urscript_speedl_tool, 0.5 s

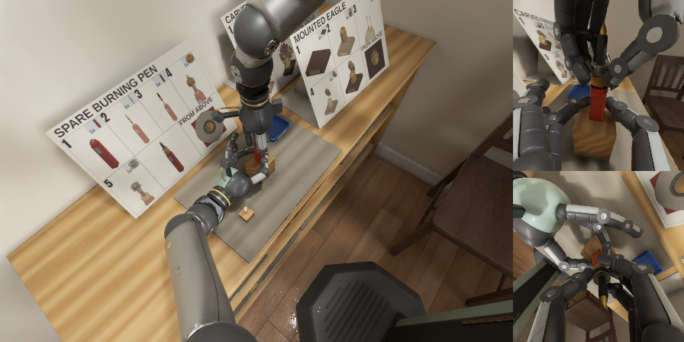R -20 559 425, 2 100 1, -22 -1 98, 19, tips 0 -15 144, 23 7 143, 0 21 147, -23 7 143. L -23 608 422, 57 8 82, 82 -1 -57, 17, tips 0 17 144, 23 -78 145, 0 -17 146, -23 -83 144. Base. Camera 717, -4 85 52, 100 5 0

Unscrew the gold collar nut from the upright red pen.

speedl(in_tool([0.000, 0.001, 0.002, 0.00, 0.00, 0.00]), a=5) # right
rq_move(209) # right
set_thumb([0.000, -0.029, 0.009]) # right
set_index([0.000, 0.004, 0.000]) # right
set_middle([0.000, 0.038, 0.012]) # right
set_ring([0.000, 0.004, 0.000]) # right
speedl(in_tool([0.000, 0.000, 0.000, 0.00, 0.00, 0.00]), a=5) # left
rq_move(192) # left
set_thumb([0.000, 0.026, 0.002]) # left
set_index([0.000, -0.022, -0.010]) # left
set_middle([0.000, -0.027, 0.004]) # left
set_ring([0.000, -0.014, -0.009]) # left
set_base([0.000, 0.000, 0.000])
